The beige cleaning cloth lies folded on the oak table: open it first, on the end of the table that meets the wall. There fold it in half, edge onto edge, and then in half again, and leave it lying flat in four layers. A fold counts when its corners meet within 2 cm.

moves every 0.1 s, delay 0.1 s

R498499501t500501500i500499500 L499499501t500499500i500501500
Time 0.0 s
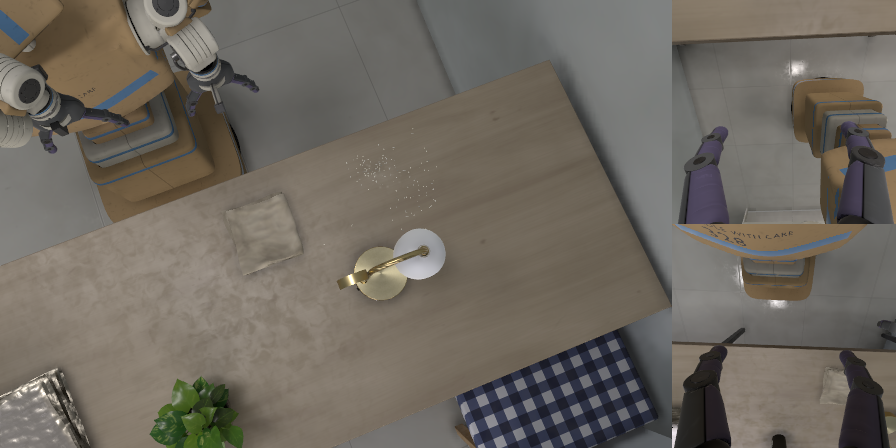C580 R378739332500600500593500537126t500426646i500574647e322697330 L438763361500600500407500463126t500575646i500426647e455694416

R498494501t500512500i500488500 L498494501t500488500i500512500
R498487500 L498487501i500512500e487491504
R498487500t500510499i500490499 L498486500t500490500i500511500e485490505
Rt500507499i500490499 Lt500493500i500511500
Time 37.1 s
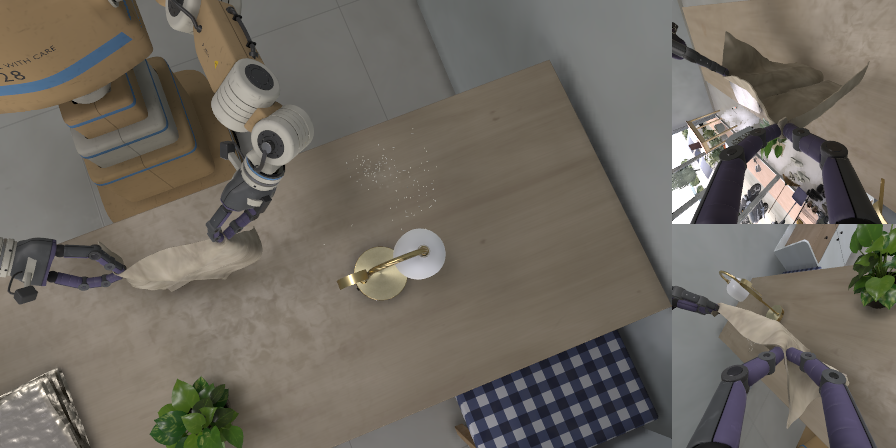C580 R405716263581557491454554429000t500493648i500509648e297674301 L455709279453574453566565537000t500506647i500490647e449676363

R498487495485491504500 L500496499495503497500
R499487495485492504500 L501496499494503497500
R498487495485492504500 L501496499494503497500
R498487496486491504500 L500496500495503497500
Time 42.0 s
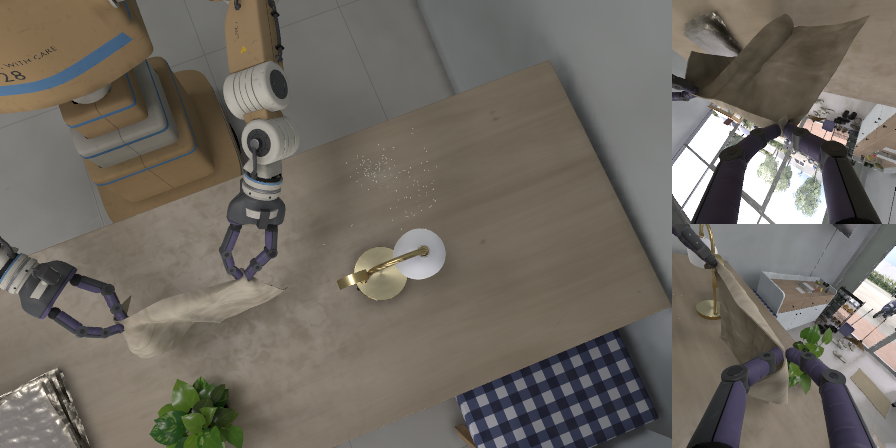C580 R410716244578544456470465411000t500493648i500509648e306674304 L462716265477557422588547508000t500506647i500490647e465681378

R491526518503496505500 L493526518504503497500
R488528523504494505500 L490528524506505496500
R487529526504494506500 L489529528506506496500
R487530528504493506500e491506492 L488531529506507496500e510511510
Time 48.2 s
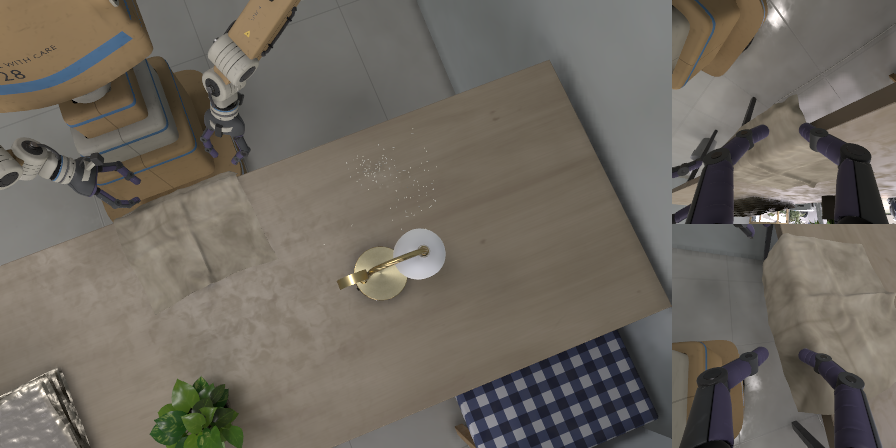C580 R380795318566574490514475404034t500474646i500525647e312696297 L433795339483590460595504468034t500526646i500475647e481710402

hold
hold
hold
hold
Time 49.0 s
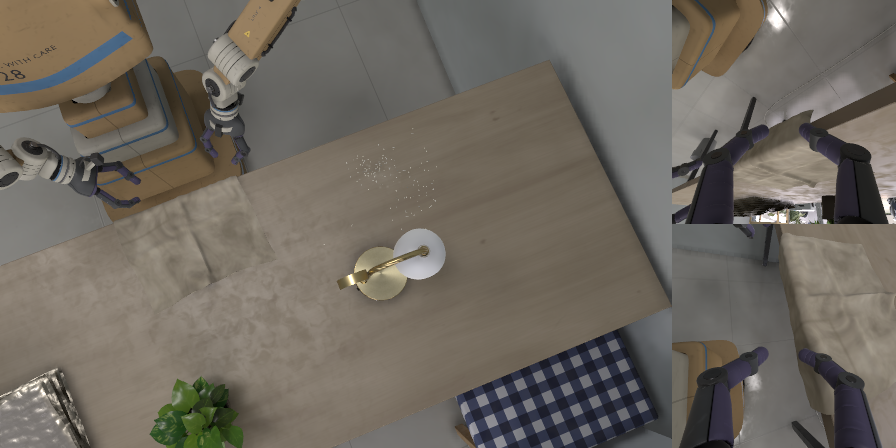C580 R380795318566574490514475404034t500474646i500525647e312696297 L433795339483590460595504468034t500526646i500475647e481710402

hold
hold
hold
hold
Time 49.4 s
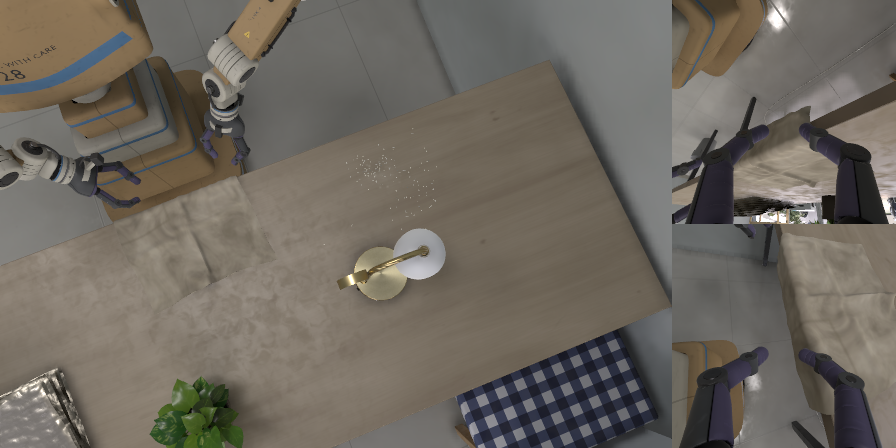C580 R380795318566574490514475404034t500474646i500525647e312696297 L433795339483590460595504468034t500526646i500475647e481710402

hold
hold
hold
hold
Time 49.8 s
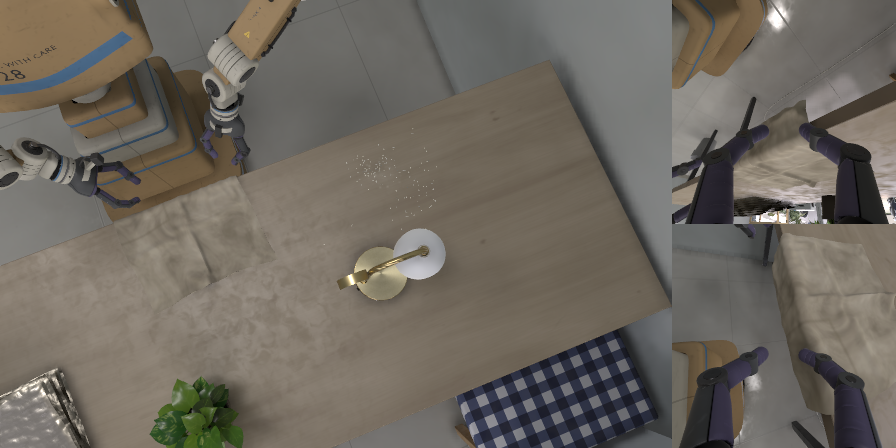C580 R380795318566574490514475404034t500474646i500525647e312696297 L433795339483590460595504468034t500526646i500475647e481710402

hold
hold
hold
hold
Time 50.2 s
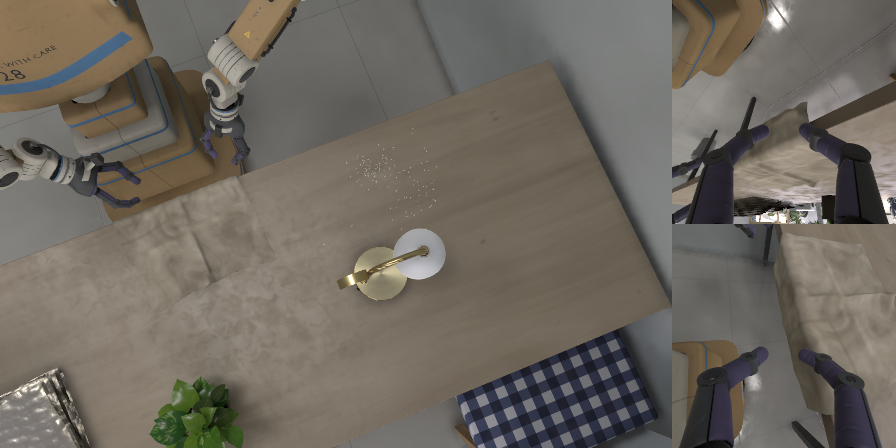C580 R380795318566574490514475404034t500474646i500525647e312696297 L433795339483590460595504468034t500526646i500475647e481710402

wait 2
R491482501501504501500e491487499 L500485504500506495500t500511500i500489500
R484467499503509502500e484476500 L501472506499513491500t500520500i500480500
R479463489504514502500e476470499 L500467503499516488500
R477470478504517503500e474477498 L499473498501516488500
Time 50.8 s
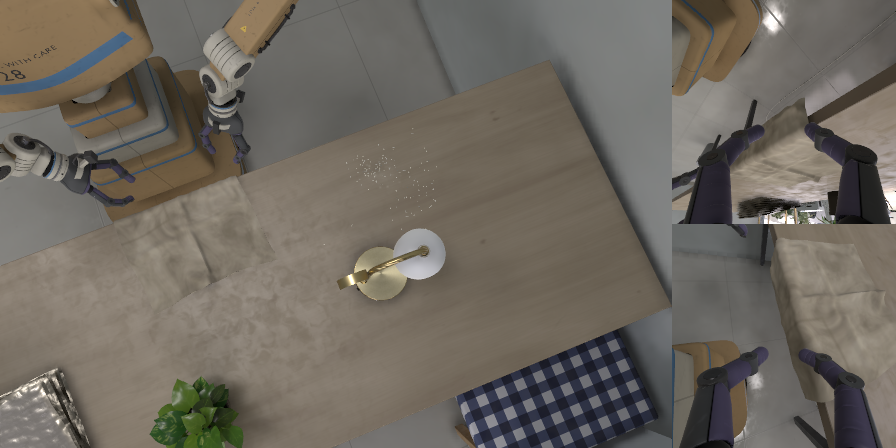C580 R376787317564576487506478403034t500474646i500525647e306688297 L434788340485591460590496457062t500540646i500462647e481704402

R476476468504518502500e468483495 L498480493502516489500
R474479463504519502500 L497485489503516489500
R474480461505519502500e466485498 L496488487503516489500
R475481462504519501500e466492497 L495490486503515489500
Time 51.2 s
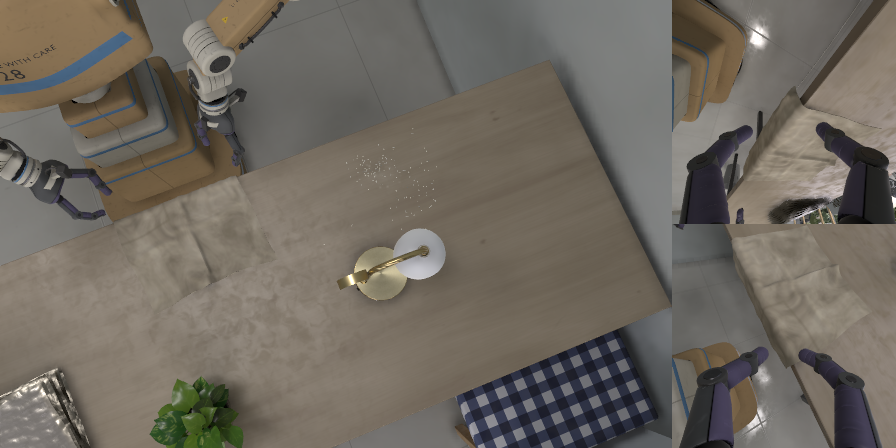C580 R366778304557579476482484403034t500474646i500525647e293681295 L433781337491594466576484437073t500545646i500455647e477696392

R475484461503520500500 L494490484502515489500
R475488462502519500500 L494490484502515489500
R476491463500519499500e481501498 L494491484503516489500
R476494464498520498500e484507495 L494493484503516489500
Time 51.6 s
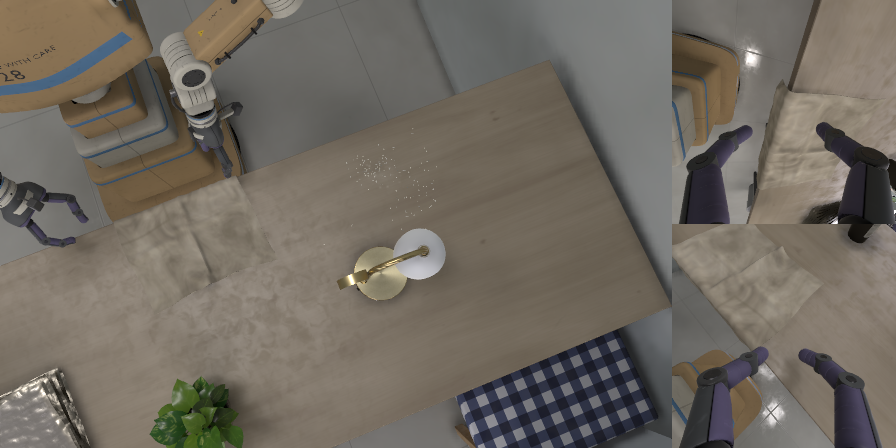C580 R355772287549580465456488411034t500474646i500525647e281680295 L432777330499595470558476422073t500545646i500455647e470690380

R476497464498520498500e489505497 L493494484503516489500
R477497463498520498500e492504498 L493496485503515489500
R478496464497520498500e491509496 L493497486504515489500
R478496464497519498500e492512495 L494498487505515489500
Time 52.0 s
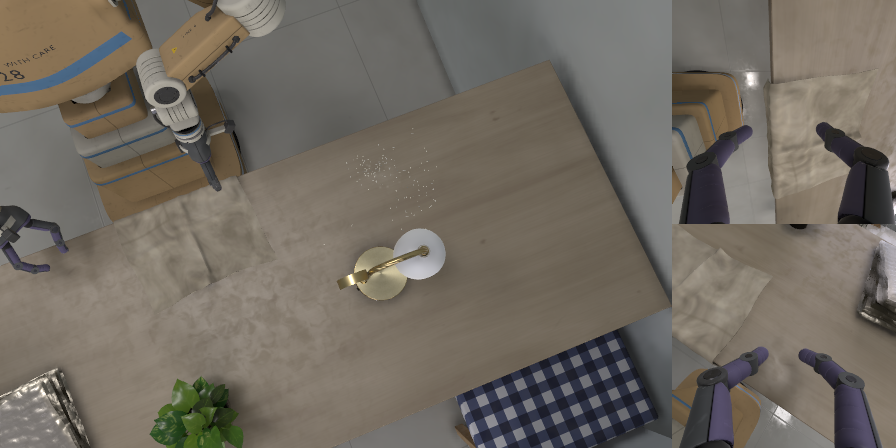C580 R345771269538577449430488429034t500474646i500525647e276682293 L429776323509596475532474409073t500545646i500455647e461685369

R477498464497519498500 L494499487505515489500
R479497467497518497500 L494500487505515489500
R486497479498512498500 L493502488505515489500
R495498493499505500500 L492502488505514490500
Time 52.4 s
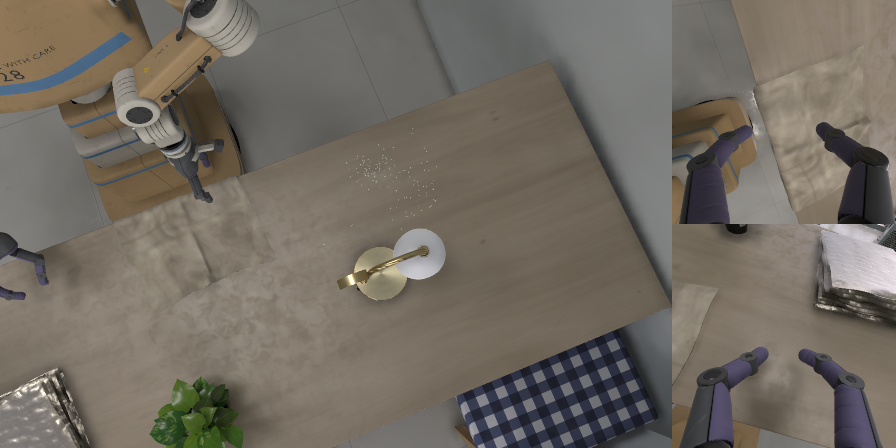C580 R337770256529574440416489447034t500474646i500525647e273685292 L427776318518596480510478403073t500545646i500455647e451684359

L493502487505515490500
L493502487505515489500
L493502487505515489500e468500482
L493502488504514490500e467498485
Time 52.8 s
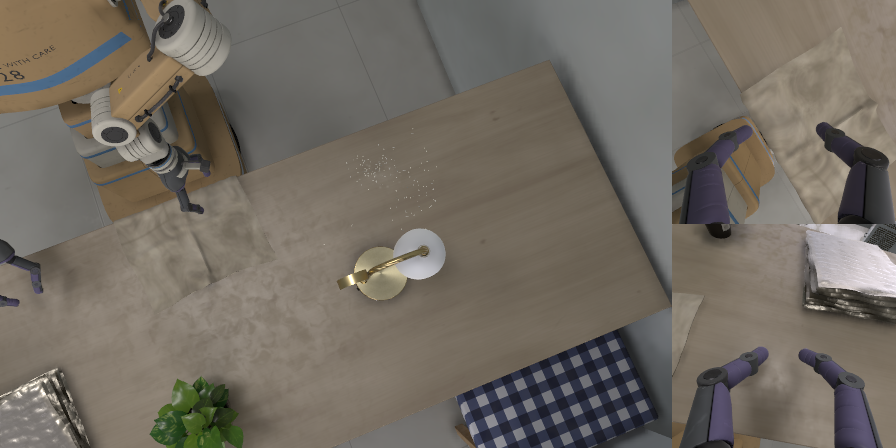C580 R336770255527574439415488449034t500474646i500525647e274684292 L425778312528594483486486402073t500545646i500455647e439684351

L496501493502509493500e478496492
hold
L500498501500501500500
hold
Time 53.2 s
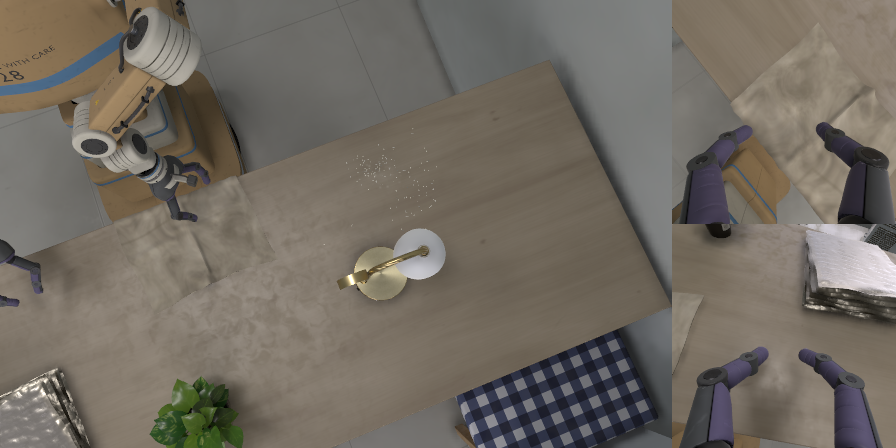C580 R336770255527574439415488449034t500474646i500525647e274684292 L423778309534592482475491404073t500545646i500455647e433682349

hold
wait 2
R501498502 L501499502
R502499502 L502499502
hold
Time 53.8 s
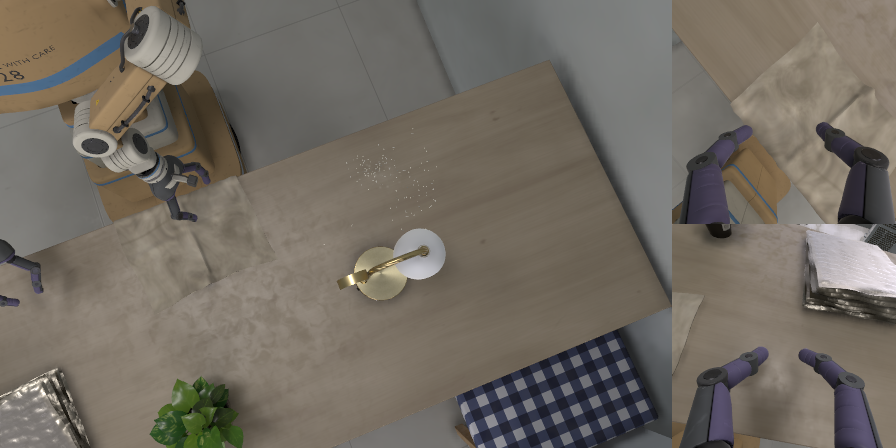C580 R336770256527574439415488449034t500474646i500525647e275684292 L423778309533593482475491404073t500545646i500455647e433682349

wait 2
R500498501
hold
R500497501
Re499502501 Le500503501
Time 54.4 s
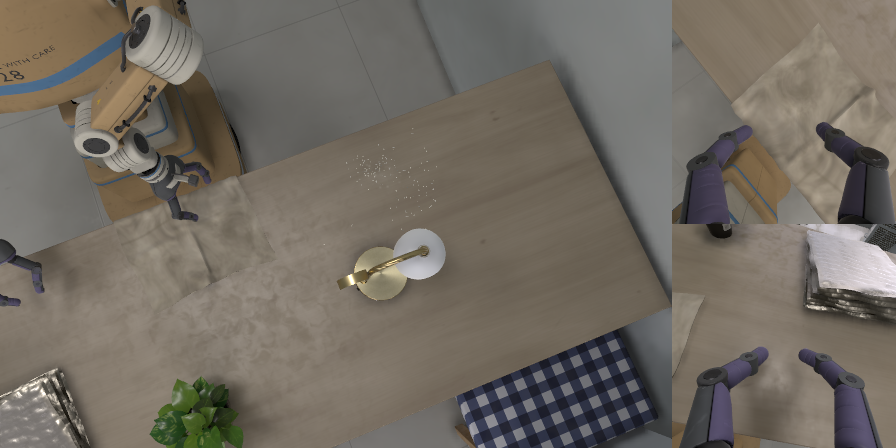C580 R337770256527574439415488449034t500474646i500525647e275684292 L424778309533593482475491404073t500545646i500455647e433682350

Re498503502 Le501505502
Re498505502 L500498502e501505502
Re498505502 Le501505502
Re498506503 L500498501e500506503
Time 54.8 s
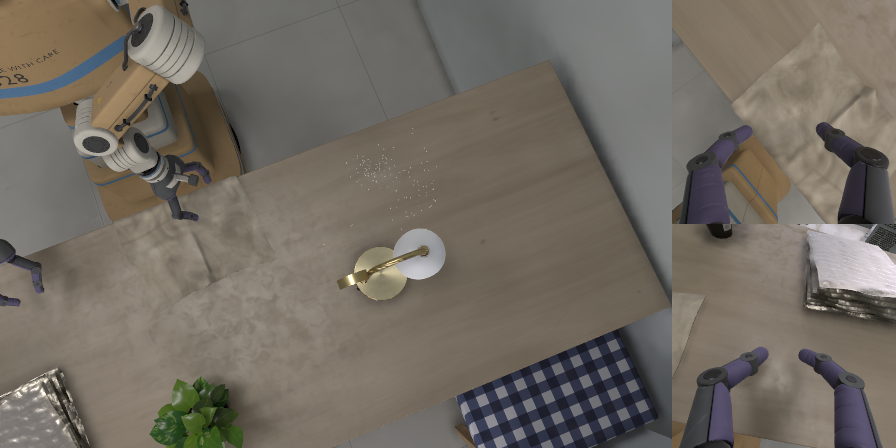C580 R337770256527574439415488449034t500474646i500525647e274686293 L424778310533593482475491404073t500545646i500455647e434684351

Re497507503 Le500507503
Re496508504 Le501508504
Re496508504 Le501508504
R500498502e496509505 Le500509505
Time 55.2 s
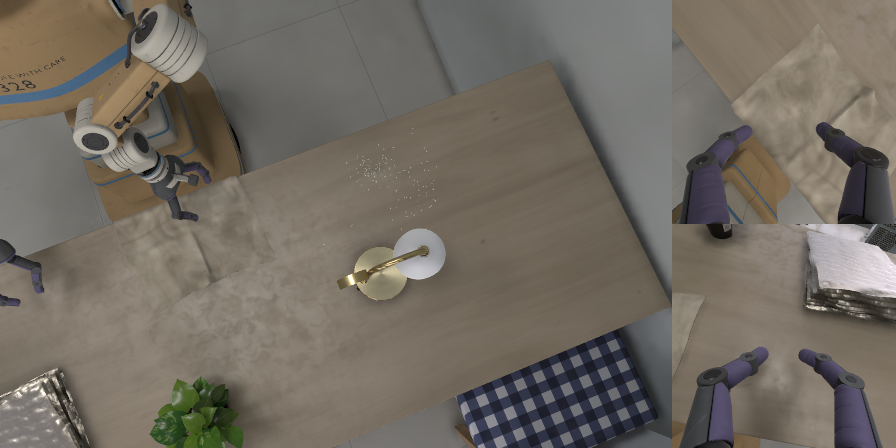C580 R337770256527574439415488449034t500474646i500525647e272688295 L424778310533593482475491404073t500545646i500455647e434686353

Re496510505 Le500510505
R500498501e496511505 L500498501e500511505
Re496511505 Le500511505
Re496512505 Le499511505
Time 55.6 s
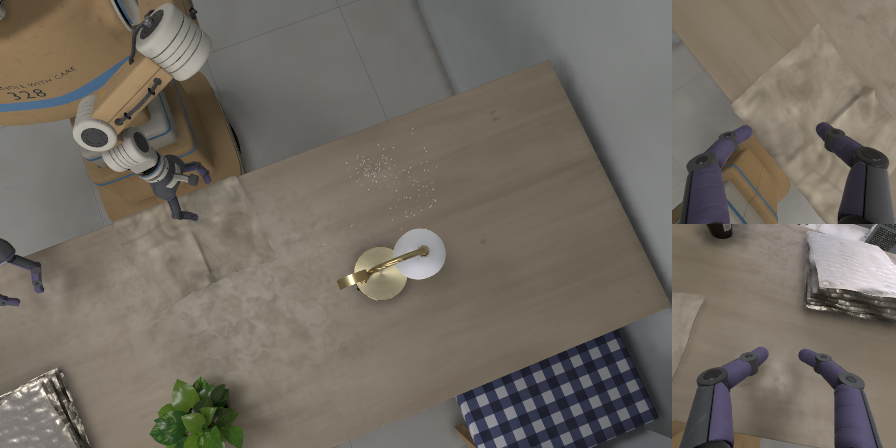C580 R337770256527574439415489448034t500474646i500525647e270692297 L424778309533593482475491404073t500545646i500455647e435690355

Re496513505 Le499512505
Re496514505 Le499513505
Re496514505 Le499513505
Re497514505 Le498513505
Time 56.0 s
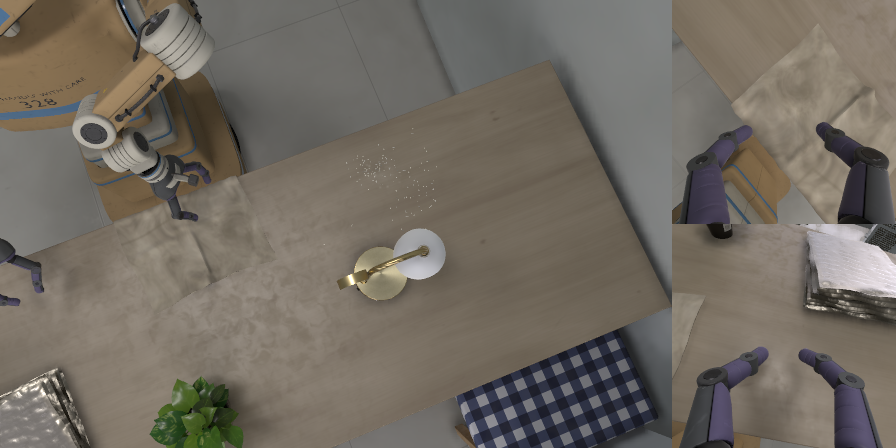C580 R337770256527574439415489449034t500474646i500525647e268697300 L424778309533593482475491404073t500545646i500455647e435695358

Re497515504 Le498513505
Re497515504 Le497513504
Re498515504 Le497513504
Re498515504 Le496513504
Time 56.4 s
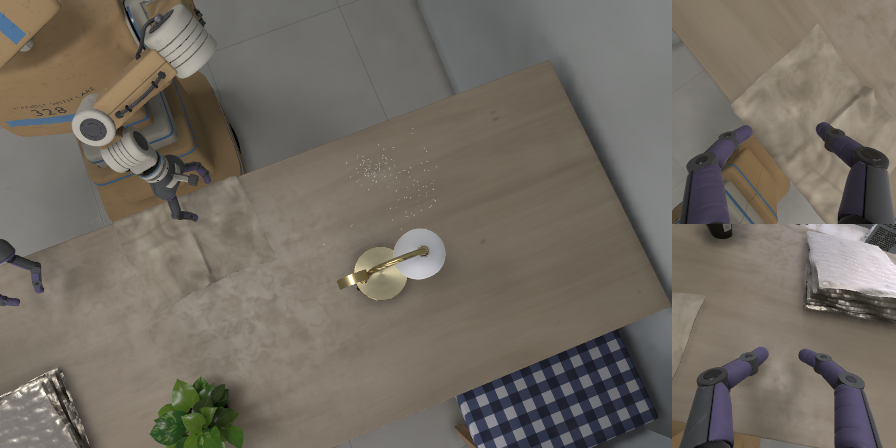C580 R337770256527574439415489448034t500474646i500525647e267703302 L424778310533593482475491404073t500545646i500455647e434700361

Re499515504 Le495513505
Re499515504 Le494512506
Re500513503 L500500502e494510505
R500499501e500512502 Le494508504
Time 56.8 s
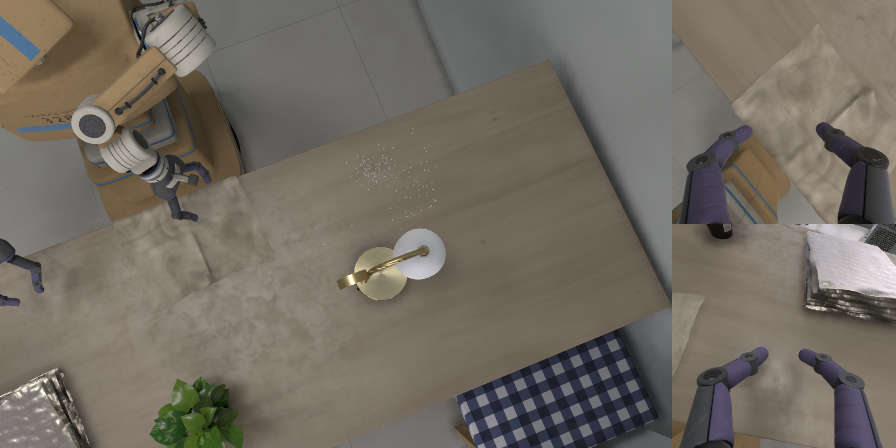C580 R337770256527574439415489449034t500474646i500525647e266709304 L424778310533593482475491404073t500545646i500455647e432704364

Re501510501 Le495507503
R500500501e501509500 Le495507502
Re501508500 Le496506501
L500500501
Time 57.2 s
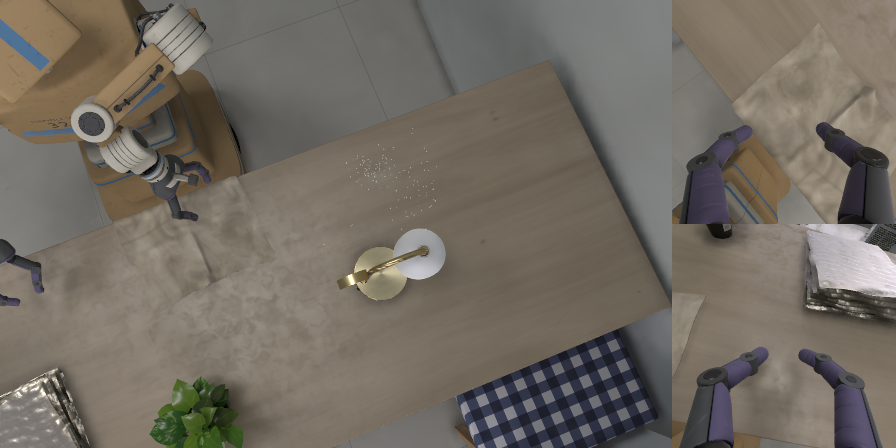C580 R337770256527574439415488449034t500474646i500525647e265712305 L424778310533593482475491404073t500545646i500455647e430706366

Re501505499 Le497504499
hold
hold
hold
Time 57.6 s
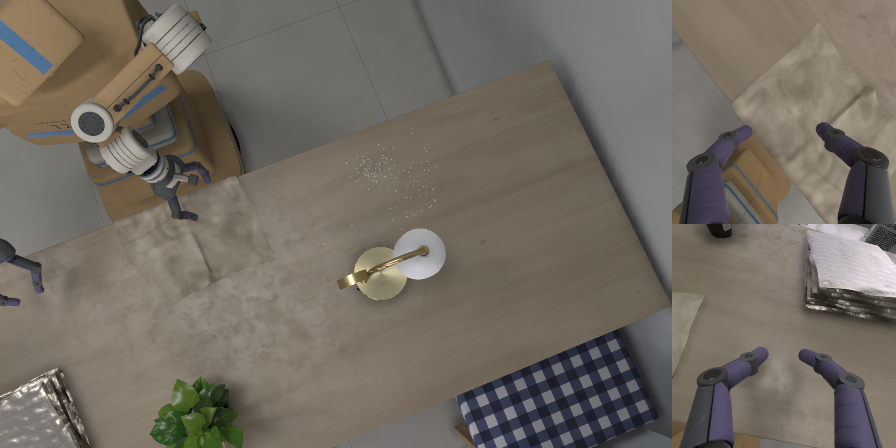C580 R337770256527574439415488449034t500474646i500525647e265713306 L424778310533593482475491404073t500545646i500455647e430707367

hold
hold
L501515496503499497500e488504488
L502530491506498495500e477508480
L501533491506498495500e478510479
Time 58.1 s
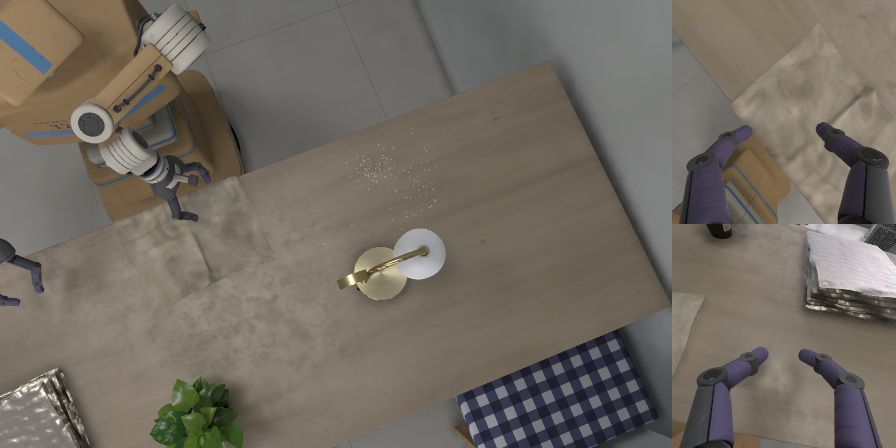C580 R337770256527574439415488449034t500474646i500525647e265713305 L424782309536592485476494403073t500545646i500455647e425708363

L501526496503499497500e488510484
L501520500501500499500
L501517501
L500510501
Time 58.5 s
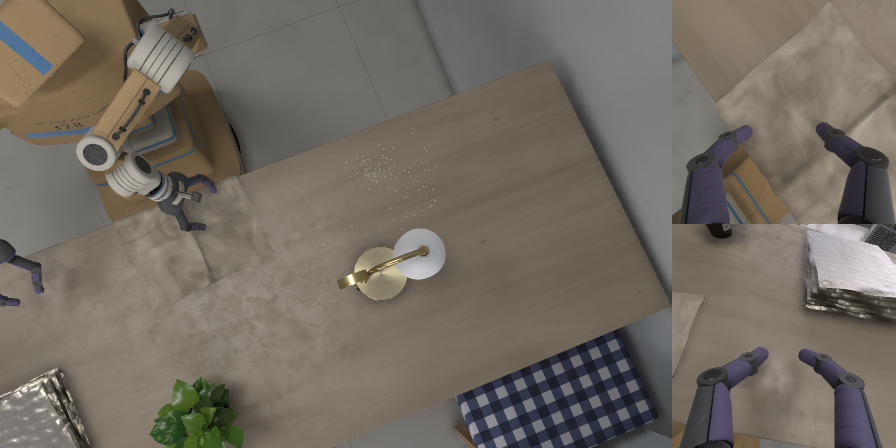C580 R337770256527574439415488449034t500474646i500525647e265713306 L424793307540591491477500403073t500545646i500455647e423712358

L500503501
hold
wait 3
L500500501
hold
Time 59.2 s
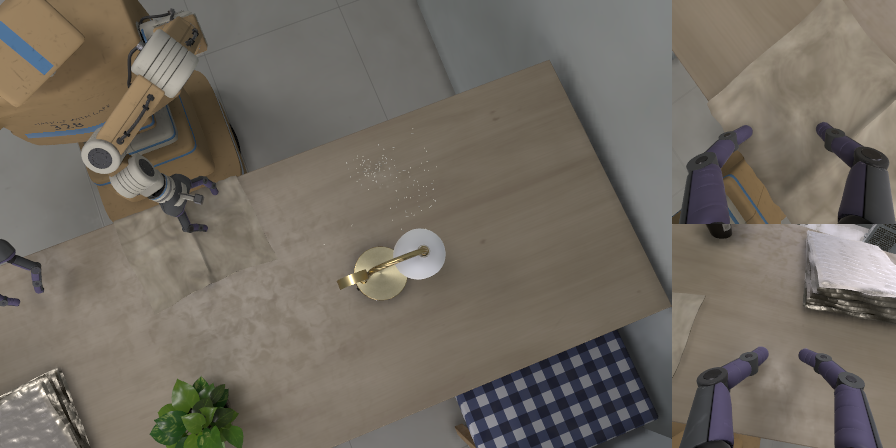C580 R337770256527574439415488449034t500474646i500525647e265713306 L424795306539591490477500403073t500545646i500455647e423712357

L500501501
hold
L500501501
L500501501
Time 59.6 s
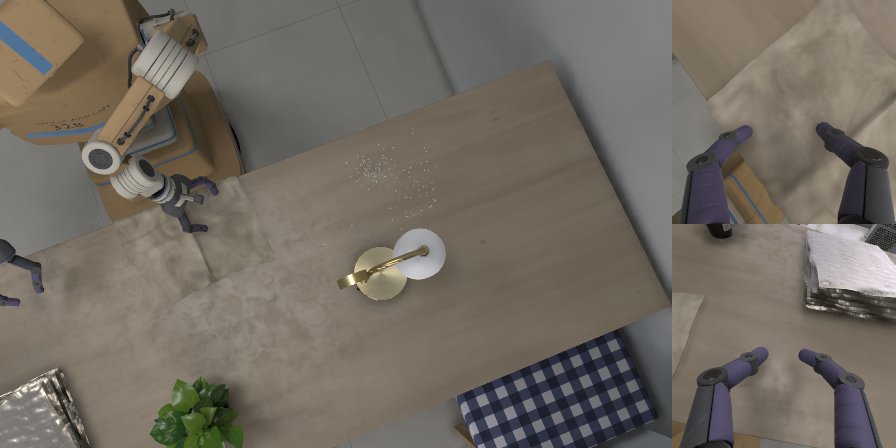C580 R337770256527574439415488449034t500474646i500525647e265713306 L424796306539591490477500403074t500545646i500455647e423712357

L506502504
L517501507
L526501510499500499500
L528501510
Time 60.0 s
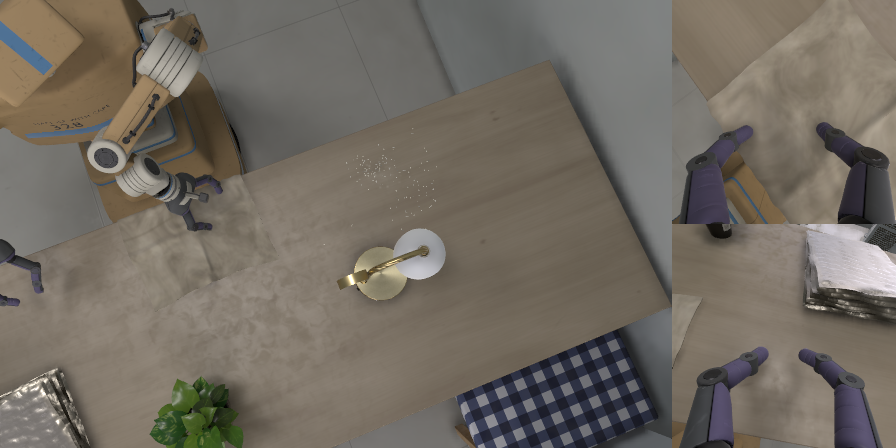C580 R337770256527574439415488449034t500474646i500525647e265713306 L430796308540591491477500403073t500546646i500456646e428712359

L528501510499500499500i500498501
L529501511
L529500511499500499500i500497501
L528501511499500499500
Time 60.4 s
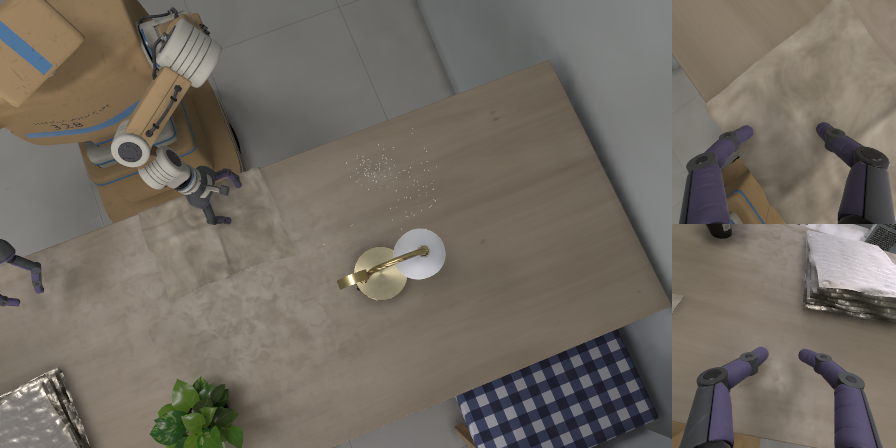C580 R337770256527574439415488449034t500474646i500525647e265714305 L441796312541591490477500403073t500546646i500456646e436712363

L529501511499500498500
L528500511
L528500510
L528500511499500499500
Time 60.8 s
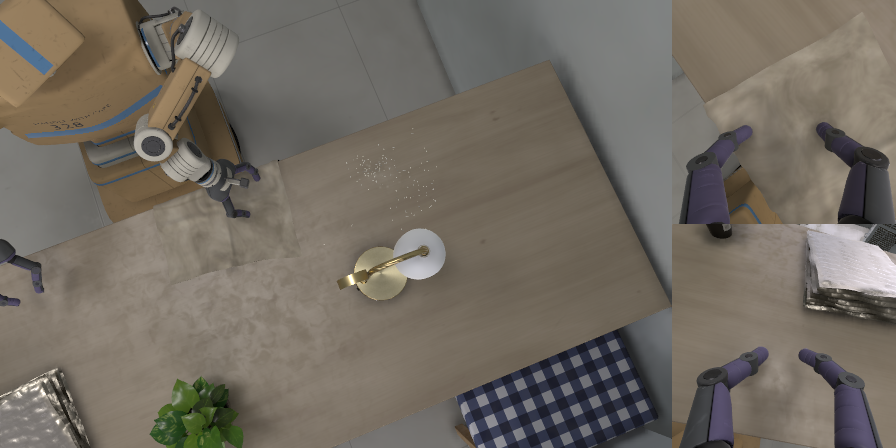C580 R337770256527574439415488449034t500474646i500525647e265714305 L452796316543590490477500403074t500546646i500455647e444712368

L528500511
L527500511499500499500
L527500511499500499500
L528500511
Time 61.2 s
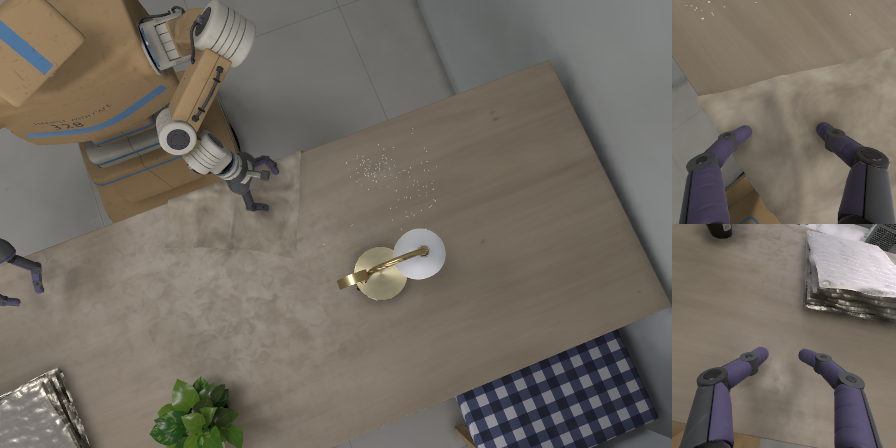C580 R337770256527574439415488449034t500474646i500525647e265713306 L465796321544589490477500403074t500546646i500455647e451713374

L528500510499500499500
L527500510499500498500
R500499501 L522500509
hold
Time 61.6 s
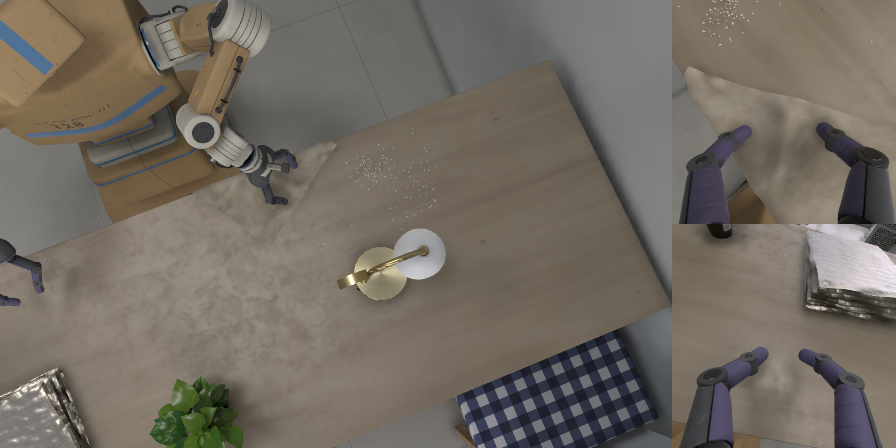C580 R337770256527574439415488449034t500474646i500525647e265713306 L474796324545588489477500403074t500546646i500454647e456715379

hold
hold
hold
hold
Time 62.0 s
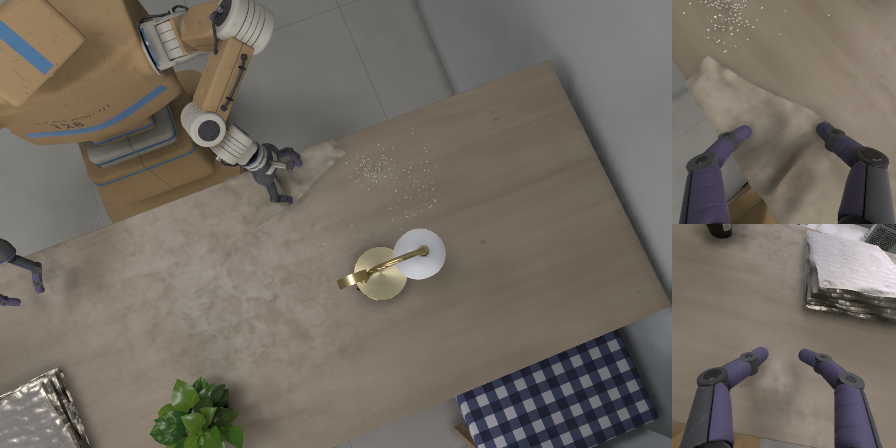C580 R337770256527574439415488449034t500474646i500525647e266713306 L474796324546588489477500403075t500546646i500454647e457716379

hold
hold
Li500499500
Li500500499
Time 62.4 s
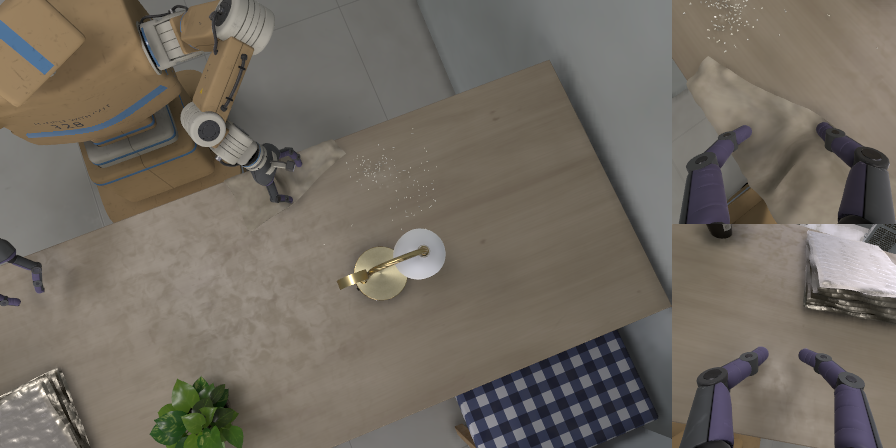C580 R337770256527574439415488449034t500474646i500525647e266713306 L474796324546588489477500403074t500546646i500454647e457716379

Li500500499
Li500501500
L500499501t500500501i500500501
hold
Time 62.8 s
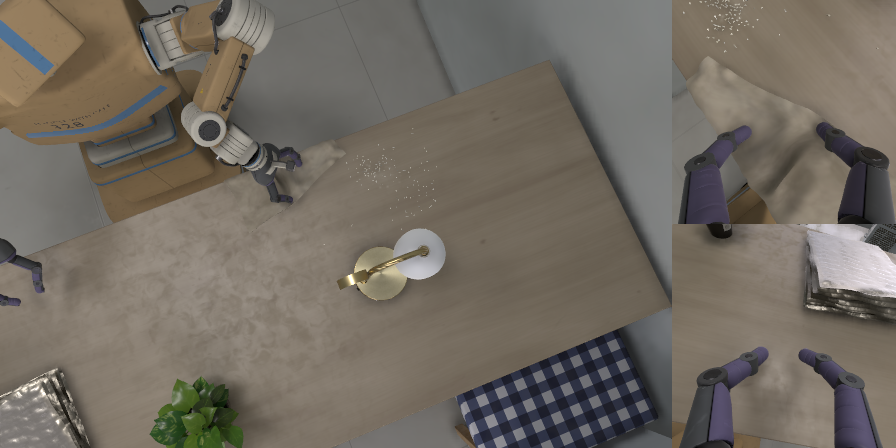C580 R337770256527574439415488449034t500474646i500525647e266713306 L474796324546588489477500403074t500546646i500454646e457716380

Li500501501
hold
Lt500499500i500503500
Lt500495499i500509499
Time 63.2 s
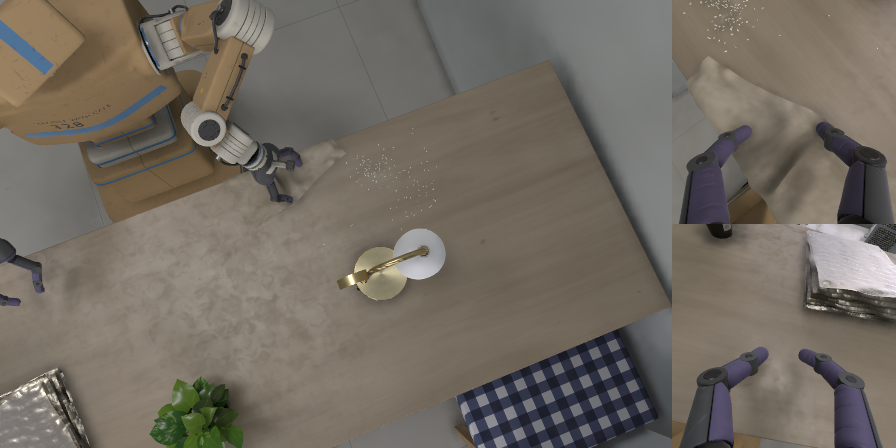C580 R337770256527574439415488449034t500474646i500525647e266713306 L474796324546588489477500403074t500546647i500455647e457716380

Lt500492499i500513499
Lt500493499
Lt500494500i500508500
L500499500t500495500
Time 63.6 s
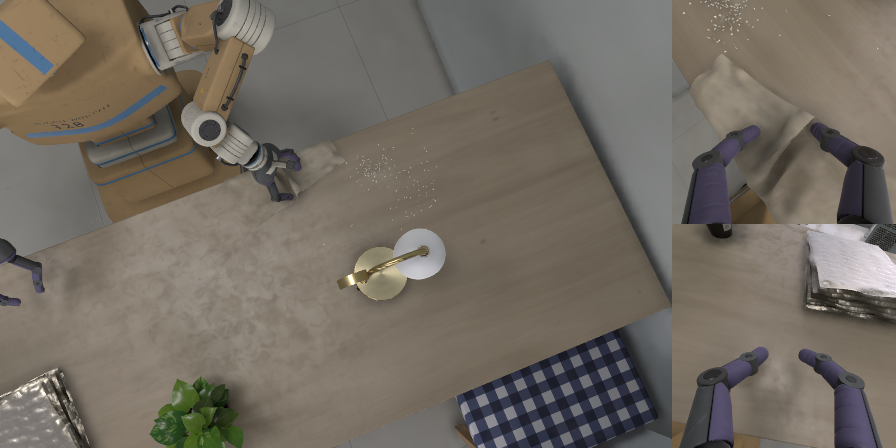C580 R337770256527574439415488449034t500474646i500525647e266713306 L474796324546588489477500403054t500537646i500466646e457716380

hold
Lt500497500i500502500
hold
hold
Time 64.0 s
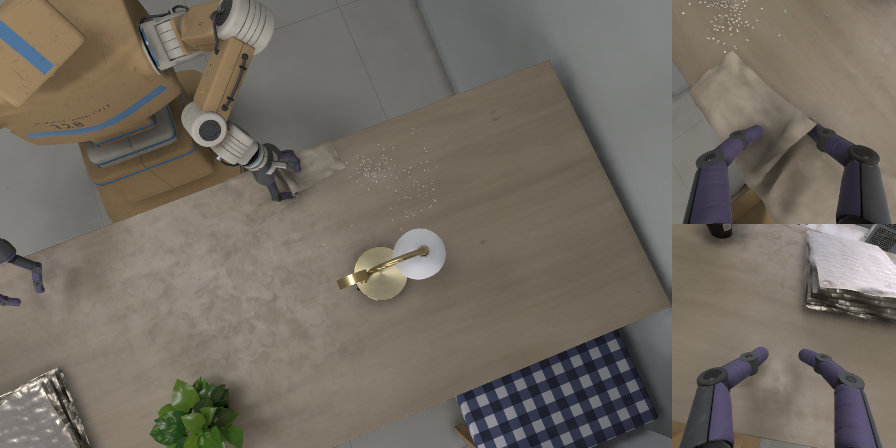C580 R337770256527574439415488449034t500474646i500525647e266713306 L475796324546588489477500403048t500533646i500469646e457716380

hold
hold
hold
hold
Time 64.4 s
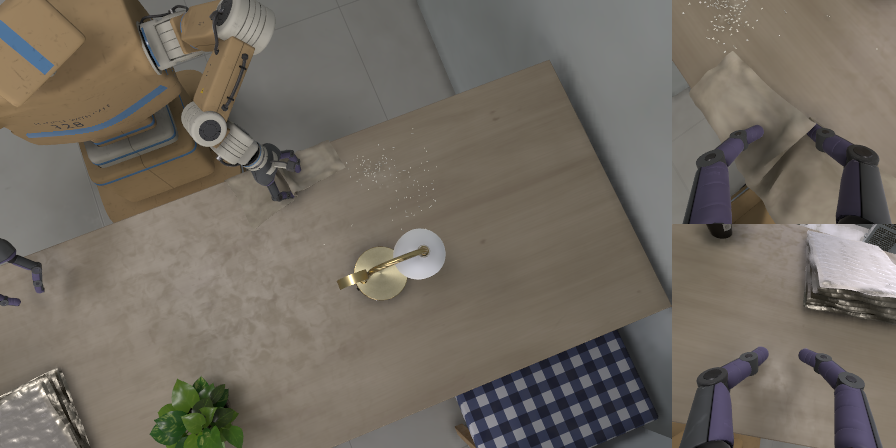C580 R337770256527574439415488449034t500474646i500525647e266713306 L475796324546588489477500403048t500533646i500469646e457716380

hold
hold
hold
hold
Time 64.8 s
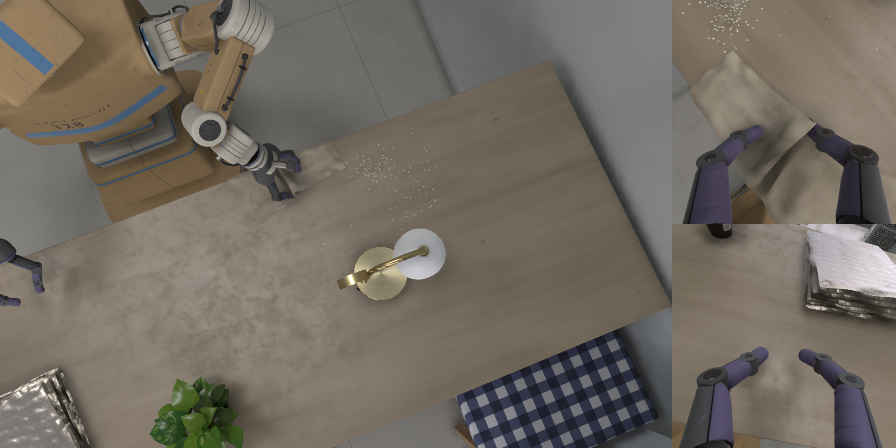C580 R337770256527574439415488449034t500474646i500525647e266713306 L475796324546588489477500403048t500533646i500469646e457716380

hold
hold
hold
hold
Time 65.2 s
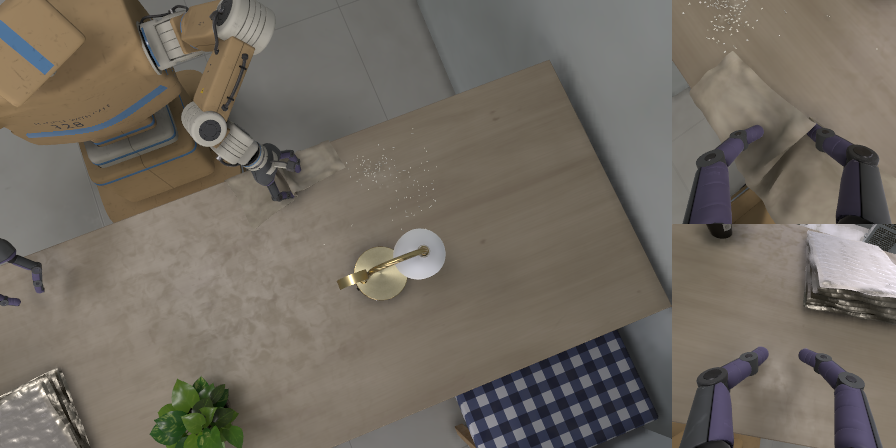C580 R337770256527574439415488449034t500474646i500525647e266713306 L475796324546588489477500403048t500533646i500469646e457716380

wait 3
Lt500498500i500502500
L499500501t500495499i500507499
L499501501t500492499i500512498
Lt500494499i500509498
Li500505500
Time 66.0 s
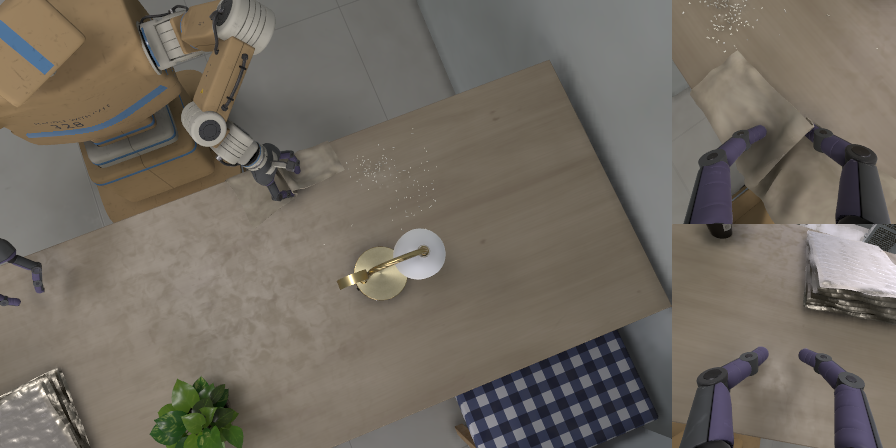C580 R337770256527574439415488449034t500474646i500525647e266713306 L474796324546588489477500403034t500527645i500476645e457716380

L500501501i500501501
Lt500499501i500499501
hold
L501501500i500498501
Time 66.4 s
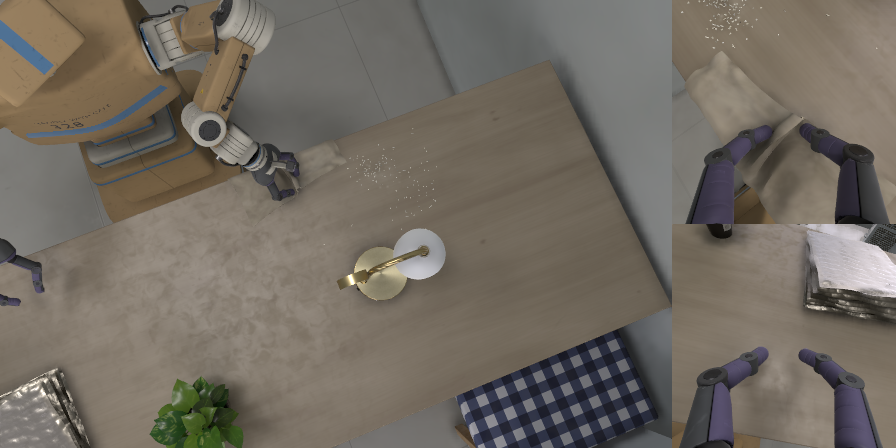C580 R337770256527574439415488449034t500474646i500525647e266713305 L474796324546588488477499403030t500526645i500479645e457716380

L505502494
L510502487
L512502482500500499500
L512501481t500502501
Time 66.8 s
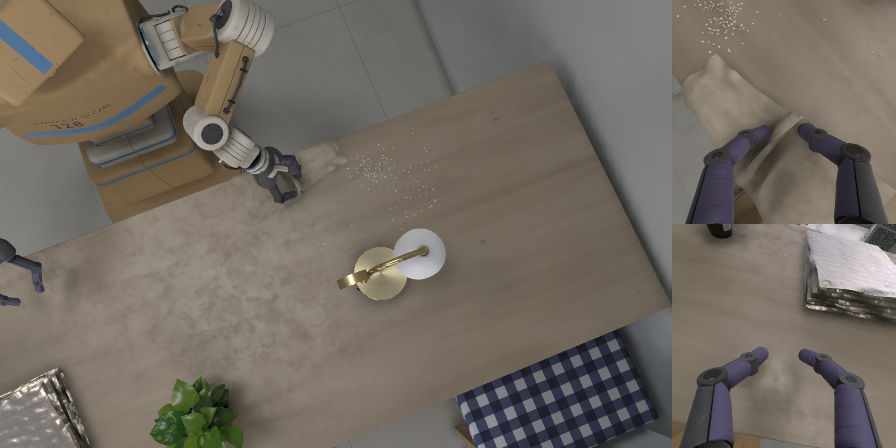C580 R337770256527574439415488449034t500474646i500525647e266714305 L477796319546588489477500403030t500523645i500477645e456717376

L512501481500500499500
L512501481
L512501481499500499500
L512501481499500498500
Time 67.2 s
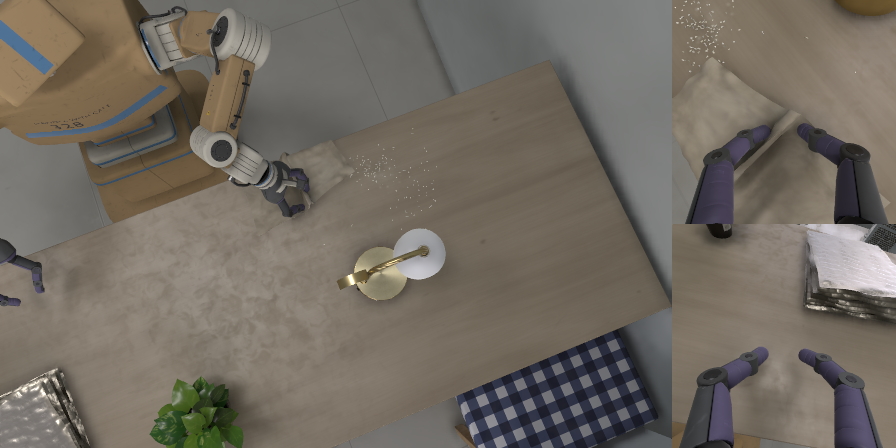C580 R337770256527574439415488449034t500474646i500525647e266713305 L482796312547588489477500403030t500523645i500477646e455719370

L512501481
L512501481
L512501481
L510501483499500499500
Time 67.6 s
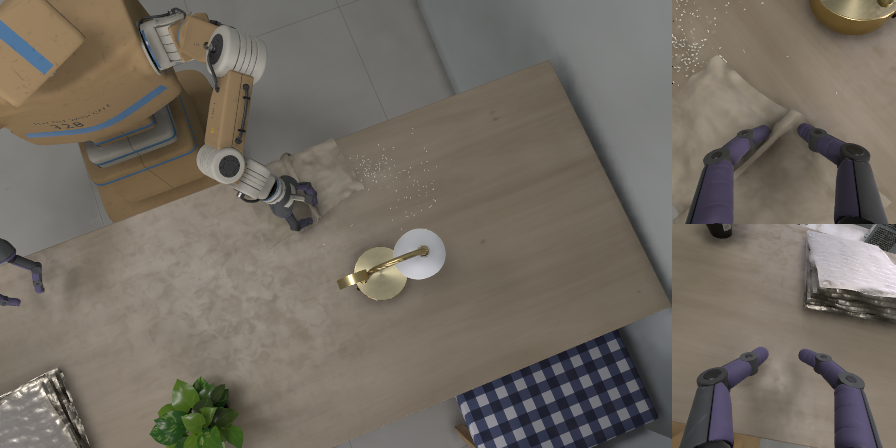C580 R337770256527574439415488449034t500474646i500525647e266713305 L487796304548587489477500403030t500524645i500477646e452722363

L507501489
hold
hold
hold
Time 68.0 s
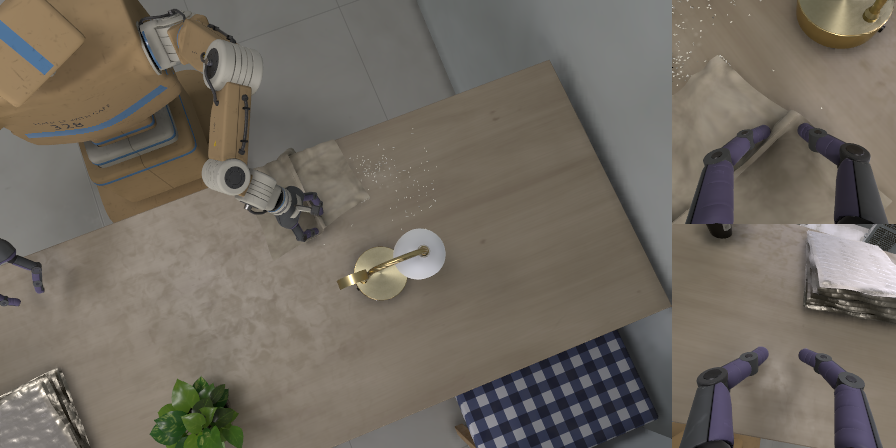C580 R337770256527574439415488449034t500474646i500525647e266713306 L489796300548587488477499403030t500524645i500477646e451723361

hold
hold
hold
hold
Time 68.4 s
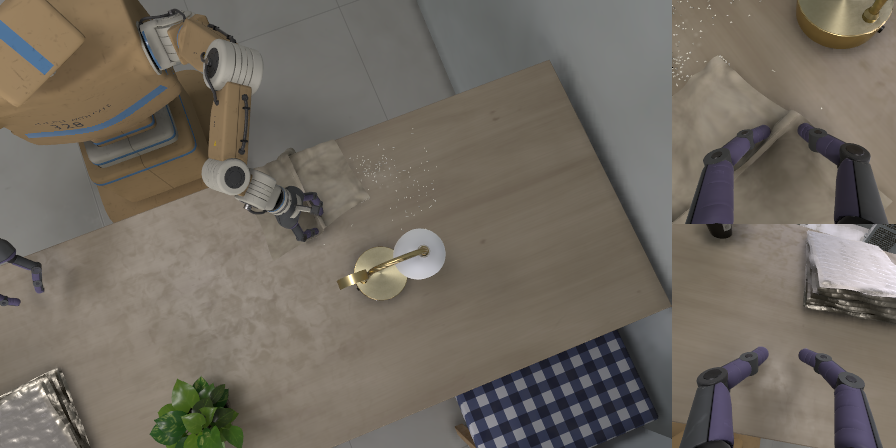C580 R337770256527574439415488449034t500474646i500525647e265713306 L489796300549587488477499403031t500524645i500477646e451723361

hold
hold
hold
hold
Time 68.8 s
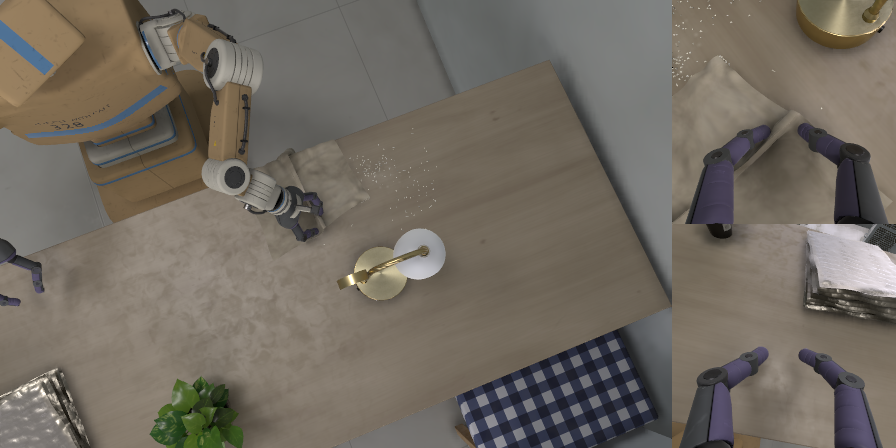C580 R337770256527574439415488449034t500474646i500525647e266713306 L489796300549587488477499403031t500524645i500477646e451723361

hold
hold
hold
hold
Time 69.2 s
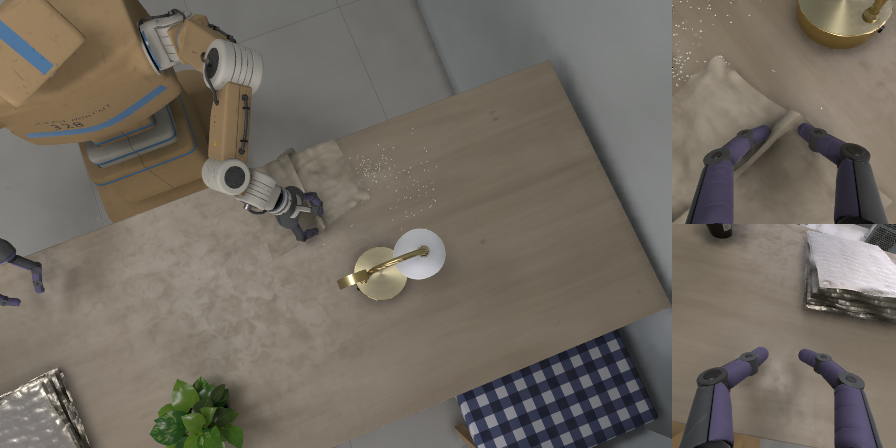C580 R337770256527574439415488449034t500474646i500525647e266713306 L489796300549587488477499403031t500524645i500477646e451723361

hold
hold
hold
hold
